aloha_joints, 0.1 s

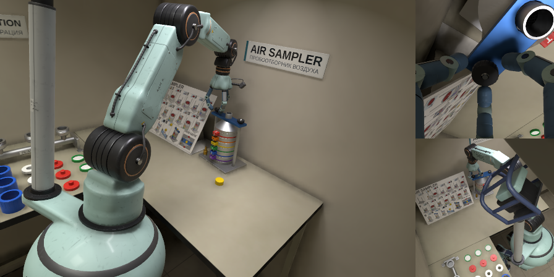R joints 2 22 76 0 71 -167, 536 -16 236, 1 0 -100, -97 25 -1, 41, tips 0 -29 146, 25 15 146, -25 14 146. Torso joints 202. Base. Camera -434 -408 586, 82 36 -43, 44 -89 10
[0.031, 0.384, 1.332, 0.005, 1.238, -2.920, 0.29, 0.000, -0.029, 0.146, 0.025, 0.015, 0.146, -0.025, 0.014, 0.146, 0.202, 0.000, 0.000, 0.000]

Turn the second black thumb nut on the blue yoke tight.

[0.032, 0.385, 1.328, 0.007, 1.242, -2.926, 0.28, 0.000, -0.026, 0.146, 0.023, 0.013, 0.146, -0.022, 0.013, 0.147, 0.202, 0.000, 0.000, 0.000]
